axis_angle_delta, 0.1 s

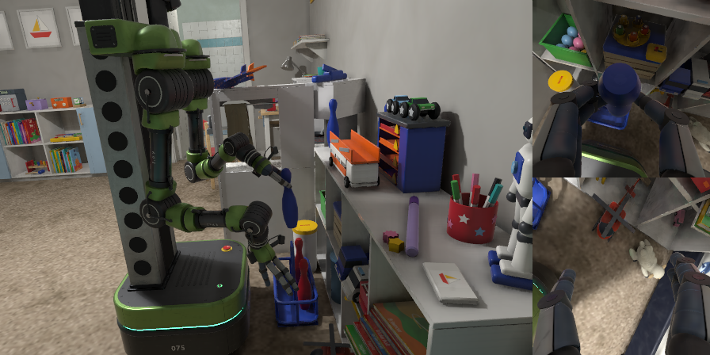R 363 -322 379, 38 -19 -90, 48 -79 37, 126, tips 0 -75 146, 12 74 147, -12 74 147. L 419 -7 592, 73 15 -67, 18 -98 -2, 23, tips 0 19 144, 12 -21 146, -12 -21 146. Camera 350 -1197 998, 0 95 -30, 100 -1 -6

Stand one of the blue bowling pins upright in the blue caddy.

right position: 0.0 0.0 0.0; index: 0.0 0.0 0.0
left position: -1.5 -0.6 -5.1; rotation: 0.00 0.00 -1.00 13.0; gripper: 0.8; thumb: 0.0 -1.3 -0.5; index: 0.0 1.2 -0.4; middle: 0.0 1.2 -0.4
